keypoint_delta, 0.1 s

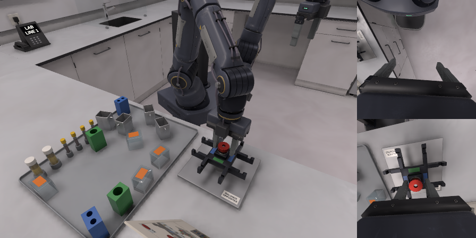R 129 463 442, 0 100 0, 79 0 -61, 45. L 446 246 768, 0 100 0, 80 0 60, 110. Base. Camera 1471, -2 62 78, 100 2 0

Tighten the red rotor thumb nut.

R500501500488499474512500527 L500500500500500500500500500 B500500500
